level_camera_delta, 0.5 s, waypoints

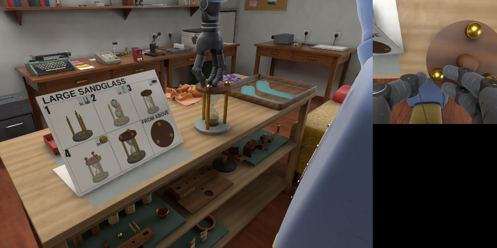R 81 266 916, 0 100 0, 78 0 63, 24, tips 0 -24 177, 15 22 178, -15 23 178. Base. Camera 493, 0 44 90, 100 1 0

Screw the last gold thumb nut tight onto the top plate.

R503499498500387500501t500500500i500500500m500500500 B500500500
